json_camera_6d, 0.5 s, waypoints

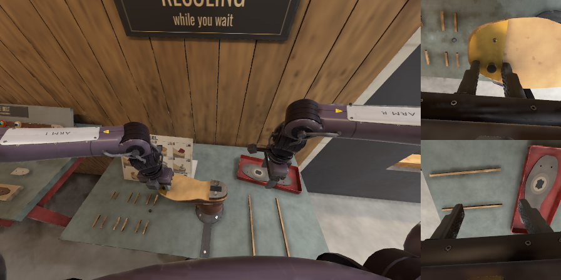R 217 136 542, 0 67 74, 10 -73 67, 80. L -192 192 570, 0 68 74, 100 7 -7, 32. Base. Camera 800, 0 -68 -74
{"right": {"position": [0.217, 0.136, 0.542], "rotation": [-0.995, -0.074, 0.068, 0.101, -0.735, 0.671], "gripper": 0.080}, "left": {"position": [-0.192, 0.192, 0.570], "rotation": [0.093, -0.732, 0.675, 0.996, 0.066, -0.066], "gripper": 0.032}, "base": [0.000, 0.000, 0.000]}

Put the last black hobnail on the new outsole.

{"right": {"position": [0.218, 0.136, 0.542], "rotation": [-0.995, -0.073, 0.069, 0.101, -0.734, 0.671], "gripper": 0.080}, "left": {"position": [-0.205, 0.179, 0.551], "rotation": [0.094, -0.732, 0.674, 0.996, 0.067, -0.066], "gripper": 0.032}, "base": [0.000, 0.000, 0.000]}
